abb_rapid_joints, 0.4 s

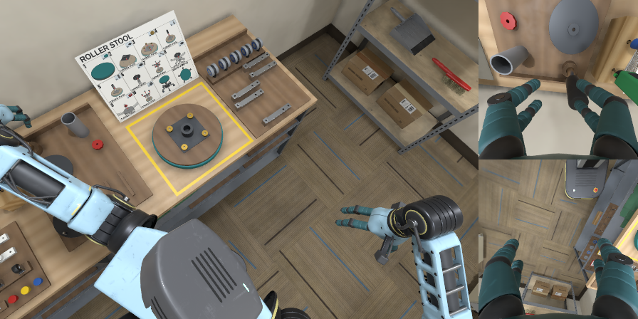R joints 115 71 -83 114 -69 115 137, 377 -303 1188, 0 0 -100, 0 100 0, 112, tips 19 -66 131, 19 66 131, -19 66 131, -19 -66 131. L joints 6 127 -81 70 -14 48 89, 128 777 1007, 5 17 -98, -97 23 -1, 52, tips 19 34 131, 19 -34 131, -19 -34 131, -19 34 131. Torso joints 732. Base. Camera 118 -10 1861, 34 11 -93, 51 -86 9
T_ROB_R: MoveAbsJ [115.5,71.3,-83.1,113.5,-68.5,114.5,137.5], vmax, fine, tool0;
T_ROB_R: g_MoveTo 111.7;
T_ROB_R: Set_thumb [18.6,-65.8,131.2];
T_ROB_R: Set_index [18.6,65.7,131.2];
T_ROB_R: Set_middle [-18.6,65.7,131.2];
T_ROB_R: Set_ring [-18.6,-65.7,131.2];
T_ROB_L: MoveAbsJ [5.6,126.8,-81.4,70.4,-13.8,47.9,89.1], vmax, fine, tool0;
T_ROB_L: g_MoveTo 51.7;
T_ROB_L: Set_thumb [18.8,33.9,130.7];
T_ROB_L: Set_index [18.6,-33.9,131.0];
T_ROB_L: Set_middle [-18.6,-34.3,131.3];
T_ROB_L: Set_ring [-18.6,34.3,131.0];
Set_torso [732.3];
Set_base [0.0,0.0,0.0];

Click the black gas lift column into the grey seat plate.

T_ROB_R: MoveAbsJ [115.5,71.4,-83.1,113.6,-68.6,114.5,137.4], vmax, fine, tool0;
T_ROB_L: MoveAbsJ [-1.4,116.0,-82.8,48.4,-8.6,56.3,106.3], vmax, fine, tool0;
T_ROB_L: g_MoveTo 52.1;
T_ROB_L: Set_thumb [18.8,34.1,130.7];
T_ROB_L: Set_index [18.6,-34.2,131.0];
T_ROB_L: Set_middle [-18.6,-34.8,131.2];
T_ROB_L: Set_ring [-18.6,34.6,131.1];
